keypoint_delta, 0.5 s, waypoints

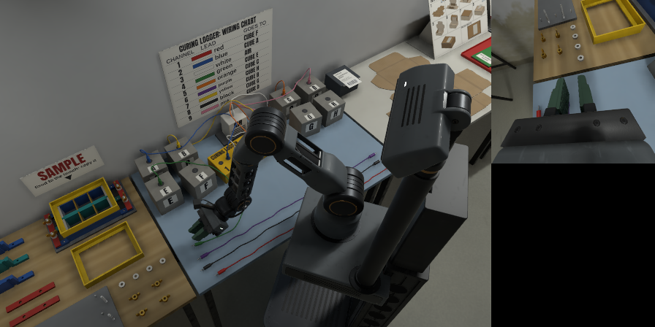R -210 1131 603, -76 50 -42, -48 1 88, 19. Base. Camera 1242, -3 78 62, 100 4 0

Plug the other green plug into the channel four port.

R510551505483500525493499529 B500500500
